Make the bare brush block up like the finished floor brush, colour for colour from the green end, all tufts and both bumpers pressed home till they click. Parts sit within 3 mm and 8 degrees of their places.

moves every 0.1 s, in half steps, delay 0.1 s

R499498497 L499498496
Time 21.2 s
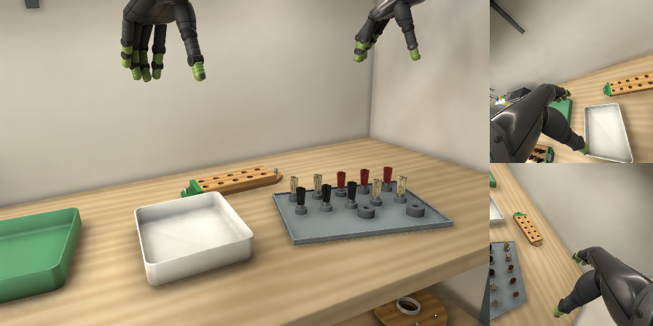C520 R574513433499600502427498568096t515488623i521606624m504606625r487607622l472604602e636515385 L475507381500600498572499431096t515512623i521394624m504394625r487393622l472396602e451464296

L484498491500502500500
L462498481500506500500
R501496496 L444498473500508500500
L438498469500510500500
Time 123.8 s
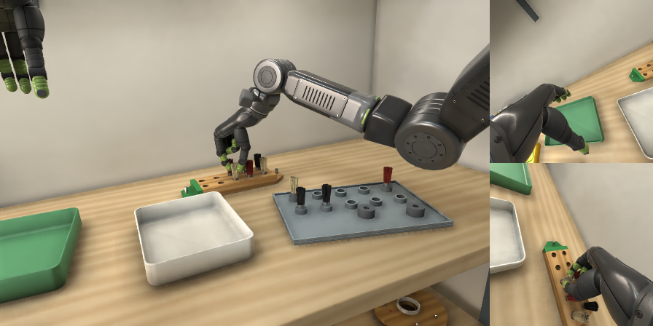C520 R491567430499600502410498543005t515532624i516559625m507545563r490543557l478542552e574537380 L433507364500600499556499417096t515512623i521394624m504394625r487393622l472396602e436470266

R501498498
R501500498t501505499i501495499
Rt500502500i500498500
Rt500499500i500501500
Rt500499500i500501500
Rt500498500i500502500
Rt500498500i500503500
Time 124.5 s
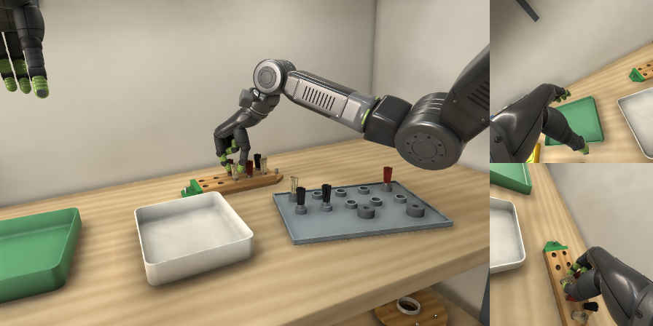C520 R491567430499600502410498543008t515530625i516561626m507545564r490543557l478542552e574537380 L433507364500600499556499417096t515512623i521394624m504394625r487393622l472396602e436470266

Rt500495500i499507500m500499502r500499501l500499501
Rt500496500m500498504r500498504l500498504
Rm500500503r500500504l500499503
Rm500500507r500500504l500500503
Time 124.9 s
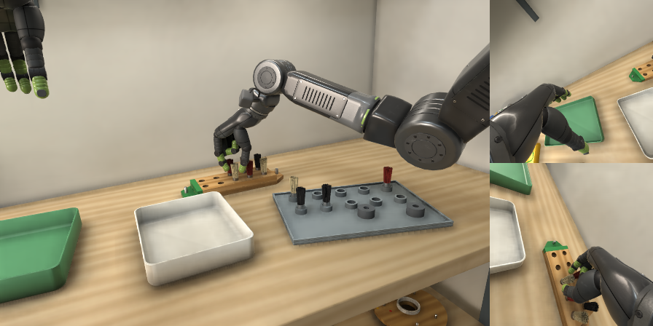C520 R491567430499600502410498543015t515526625i515568626m507543567r490542560l478540555e574537380 L433507364500600499556499417096t515512623i521394624m504394625r487393622l472396602e436470266

Rr500500503l500500503
Rm500500505l500500502
Rr500500502l500500502
Rm499500502r500500502l501500501
Rr500498502l501499502
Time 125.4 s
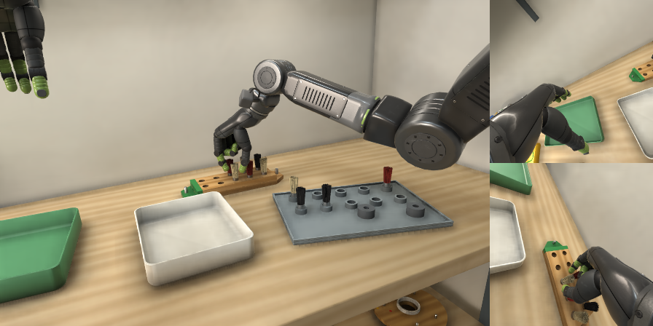C520 R491568430499600502410498543016t515526625i515568626m506543574r490542565l478540558e574537380 L433507364500600499556499417096t515512623i521394624m504394625r487393622l472396602e436470266

Rl501499501
Rr500499501
hold
R501496498
R501490498
R500480500
R500470500
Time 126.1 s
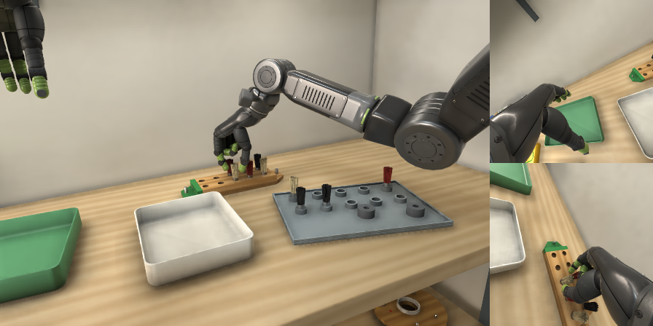C520 R491566430499600502410498543016t515526625i515568626m506543574r490540566l479539559e574536381 L433507364500600499556499417096t515512623i521394624m504394625r487393622l472396602e436470266

R501460498500502500500
R506450494500510500500
R517450487500518500500
R533458475500524500500
